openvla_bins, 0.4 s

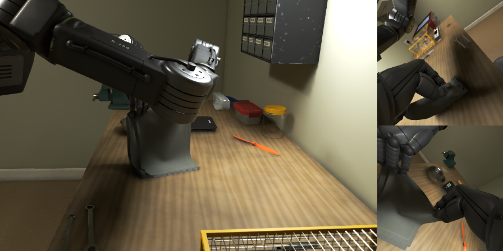R -18 -45 983, -4 95 32, -38 -31 87, 0, tips 13 30 105, 19 42 105, 3 42 105, -11 38 102, -24 40 92. L -157 -34 940, -2 96 29, -38 -28 88, 0, tips 12 -24 104, 17 -37 103, 3 -37 105, -11 -39 102, -23 -40 92. Camera 426, 3 -95 -31

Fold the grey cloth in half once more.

111 154 177 128 128 128 0 128 128 128 128 128 128 128 128 128 128 128 128 128 128 128 113 156 172 128 128 128 0 128 128 128 128 128 128 128 128 128 128 128 128 128 128 128
